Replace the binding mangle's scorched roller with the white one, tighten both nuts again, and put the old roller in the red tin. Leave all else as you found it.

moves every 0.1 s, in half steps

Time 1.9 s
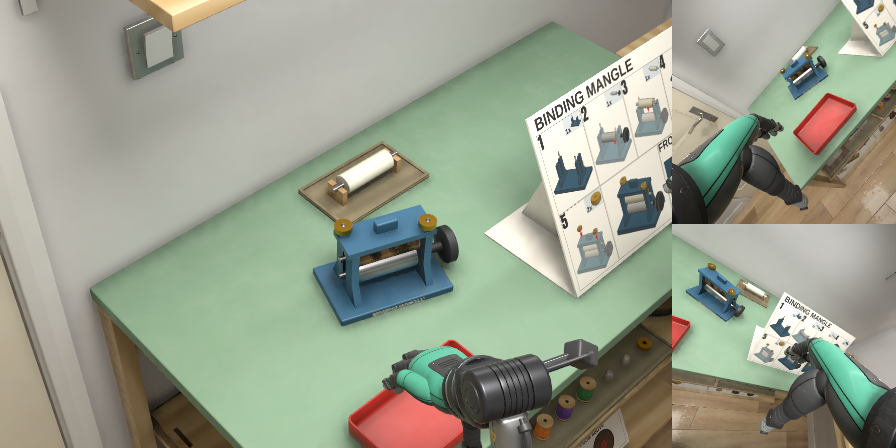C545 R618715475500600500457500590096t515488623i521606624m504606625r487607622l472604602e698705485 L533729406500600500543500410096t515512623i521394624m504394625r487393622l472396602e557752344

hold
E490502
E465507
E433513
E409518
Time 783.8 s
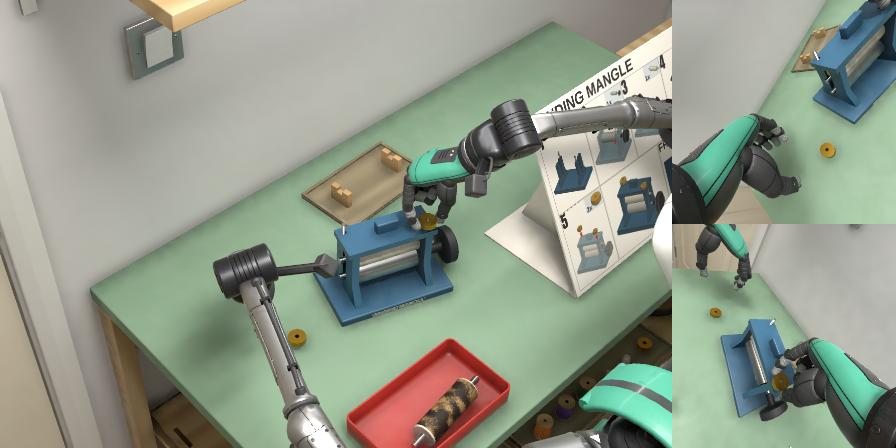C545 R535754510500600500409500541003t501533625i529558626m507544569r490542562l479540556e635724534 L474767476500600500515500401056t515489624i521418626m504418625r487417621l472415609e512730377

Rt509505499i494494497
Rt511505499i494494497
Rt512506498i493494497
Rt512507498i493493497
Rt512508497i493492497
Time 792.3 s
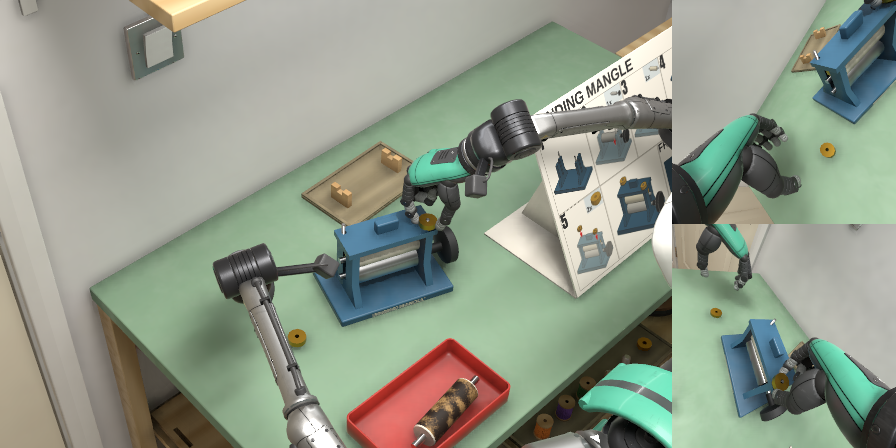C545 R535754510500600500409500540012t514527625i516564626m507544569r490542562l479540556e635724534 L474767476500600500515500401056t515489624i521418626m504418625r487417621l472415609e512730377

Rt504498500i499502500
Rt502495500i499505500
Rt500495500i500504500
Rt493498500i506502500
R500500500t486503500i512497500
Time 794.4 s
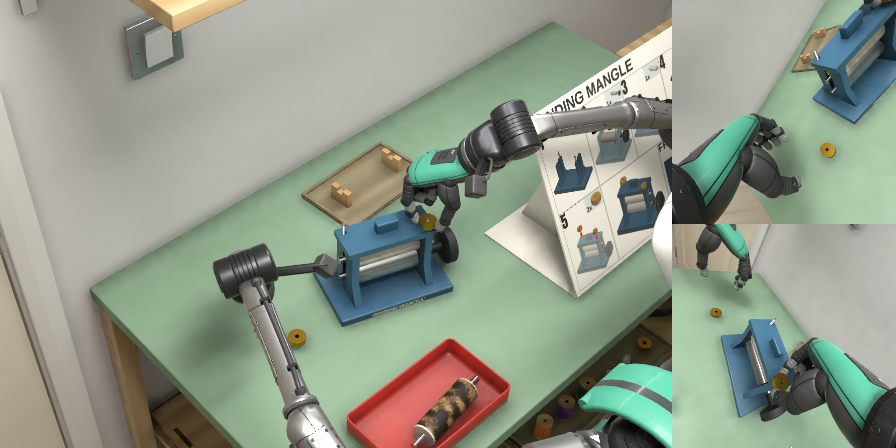C545 R535754510500600500409500540013t516527625i515564626m507544569r490542562l479540556e635724534 L474767476500600500515500401056t515489624i521418626m504418625r487417621l472415609e512730377

Rt501496500i500504500
Rt495497500i503503500
Rt488501500i510499500
Rt484505500i515495500
Rt486508500i514493500
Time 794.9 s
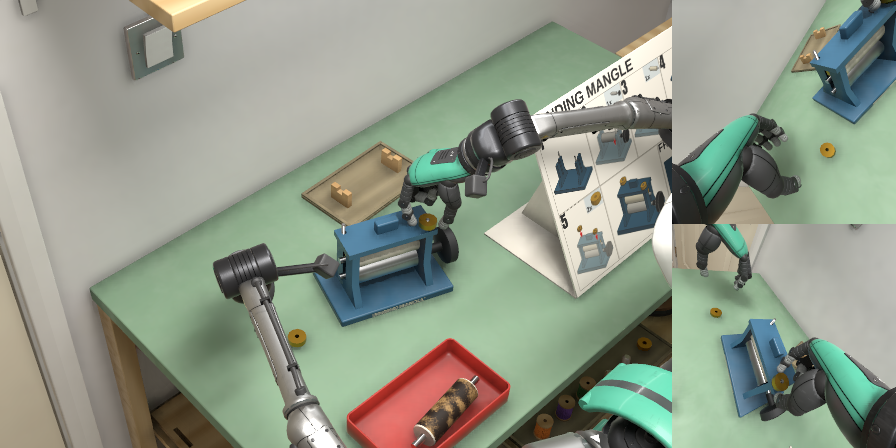C545 R535754510500600500409500541016t505524625i525566626m507544569r490542562l479540556e635724534 L474767476500600500515500401056t515489624i521418626m504418625r487417621l472415609e512730377

Rt494509499i506492499
Rt503510499i498491498
Rt508511499i494489497
Rt509506500i494492498
hold
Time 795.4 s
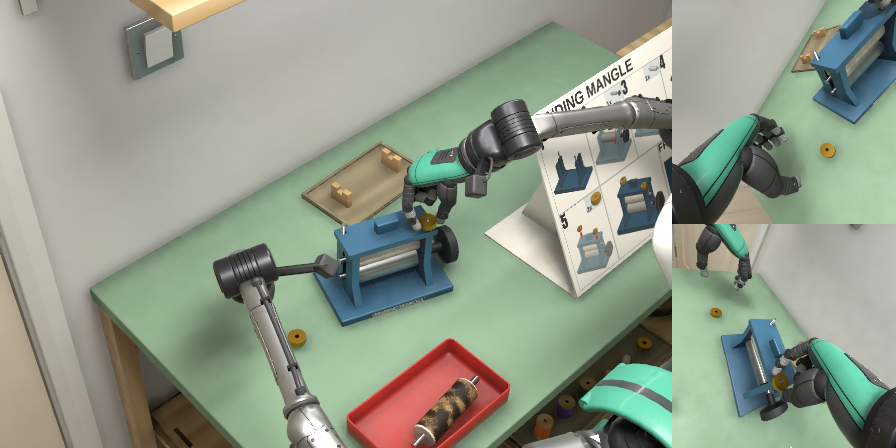C545 R535754510500600500409500541003t501533625i529558626m507544569r490542562l479540556e635724534 L474767476500600500515500401056t515489624i521418626m504418625r487417621l472415609e512730377

Rt509505500i494494498
Rt510505499i494494497
Rt511506498i493494497
Rt512506498i493493497
Rt513508498i494493497
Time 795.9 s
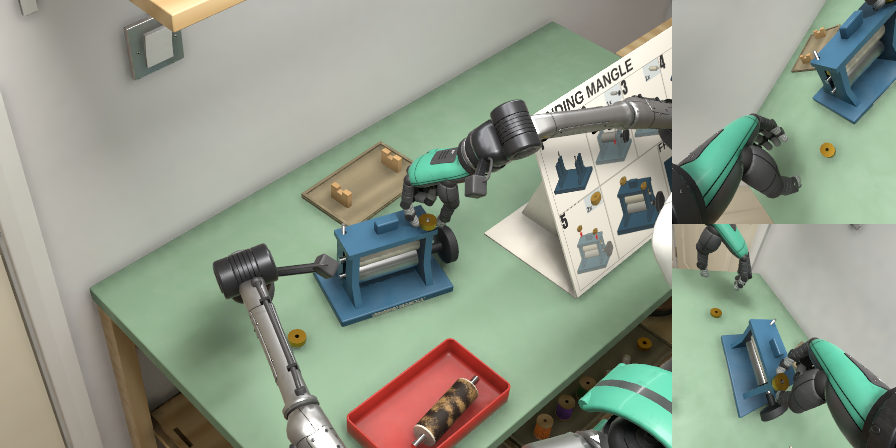C545 R535754510500600500409500540010t508528625i521562626m507544569r490542562l479540556e635724534 L474767476500600500515500401056t515489624i521418626m504418625r487417621l472415609e512730377

Rt512509498i495492498
hold
Rt505500500i497500500
Rt503497500i498502500
Rt502495499i499504499
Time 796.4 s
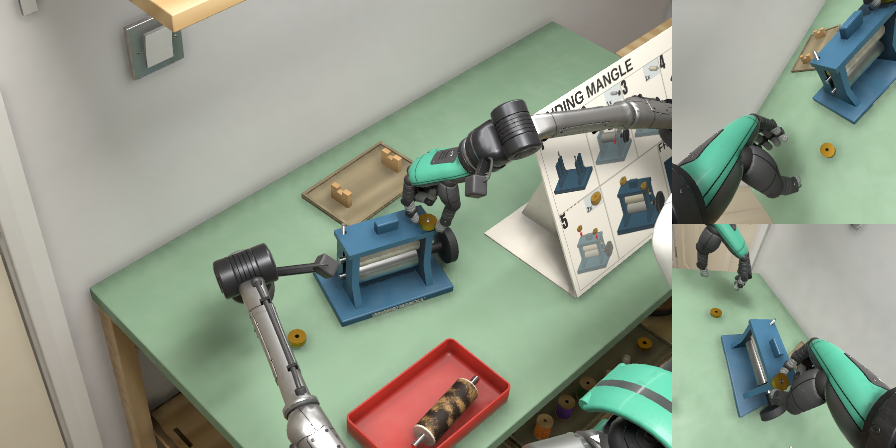C545 R535754510500600500409500540015t516525625i515566626m507544569r490542562l479540556e635724534 L474767476500600500515500401056t515489624i521418626m504418625r487417621l472415609e512730377

Rt498496499i501503499
Rt491499500i508501500
Rt485504500i514497500
Rt484508500i515493500
Rt490509500i508492500
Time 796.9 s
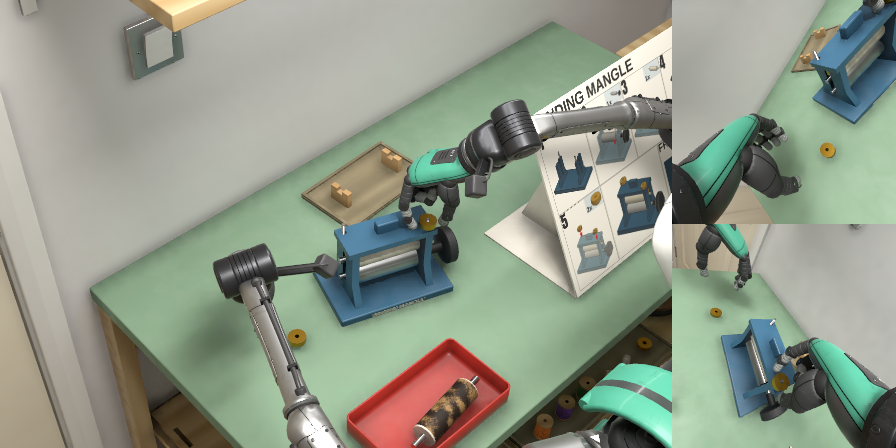C545 R535754510500600500409500541011t500528625i531563626m507544569r490542562l479540556e635724534 L474767476500600500515500401056t515489624i521418626m504418625r487417621l472415609e512730377

Rt499509500i500491499
Rt507510500i495490498
Rt509510499i494490497
Rt509506500i495493498
Rt509505499i495494498
Rt510505499i495494498
